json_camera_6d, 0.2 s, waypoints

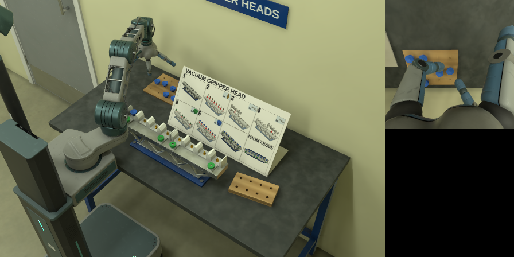R -220 -301 2325, 2 71 70, -13 -70 71, 42, tips 0 -30 158, 124 0 138, 0 30 157, -124 0 138. Base. Camera 1579, -3 -70 -71
{"arm": {"position": [-0.220, -0.301, 2.325], "rotation": [-0.991, 0.108, -0.075, -0.129, -0.697, 0.705], "gripper": 0.042, "thumb": [0.000, -0.030, 0.158], "index": [0.124, 0.000, 0.138], "middle": [0.000, 0.030, 0.157], "ring": [-0.124, 0.000, 0.138]}, "base": [0.000, 0.000, 0.000]}

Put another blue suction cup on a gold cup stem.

{"arm": {"position": [-0.202, -0.297, 2.365], "rotation": [-0.991, 0.118, -0.069, -0.133, -0.704, 0.698], "gripper": 0.041, "thumb": [0.000, -0.030, 0.158], "index": [0.124, 0.000, 0.138], "middle": [0.000, 0.030, 0.157], "ring": [-0.124, 0.000, 0.138]}, "base": [0.000, 0.000, 0.000]}
